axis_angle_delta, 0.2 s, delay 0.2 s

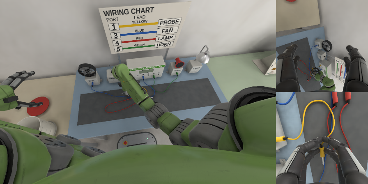R 469 -6 52, -2 -16 -99, -100 9 1, 0, tips 18 -5 147, 18 6 148, -18 11 147, -18 -13 147. L 396 439 349, 70 -11 -71, 69 -15 71, 126, tips 18 74 147, 18 -74 147, -18 -74 147, -18 74 147. Base. Head -9 63. Camera 95 -8 775, 45 -7 -89, -15 -99 0

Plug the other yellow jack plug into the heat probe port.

right position: 0.2 2.5 0.8; rotation: -0.03 -0.02 -1.00 9.8; thumb: 0.0 0.9 -0.4; index: 0.0 -1.4 -0.6; middle: 0.0 -1.2 -0.5; ring: 0.0 1.2 -0.5
left position: 0.0 0.0 0.0; rotation: -0.90 0.44 0.01 0.1
base: 0.0 0.0 0.0
